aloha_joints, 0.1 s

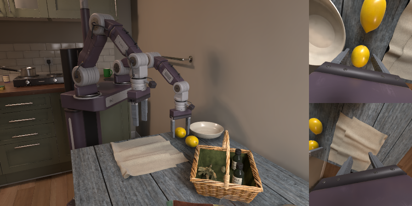R joints 14 27 108 0 46 -8, 412 -277 960, 0 0 -100, -11 -99 0, 59. L joints -23 71 58 0 51 -21, 522 -7 802, 0 0 -100, -69 -73 0, 80. Torso joints 666. Camera 819 -1084 1297, -37 89 -27, 92 38 -1
[-0.398, 1.238, 1.006, 0.002, 0.893, -0.362, 0.73, 0.250, 0.463, 1.879, 0.003, 0.796, -0.140, 0.54, 0.666]

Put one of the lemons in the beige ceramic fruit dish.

[-0.397, 1.241, 0.998, 0.001, 0.899, -0.354, 0.36, 0.250, 0.464, 1.879, 0.003, 0.796, -0.140, 0.54, 0.666]
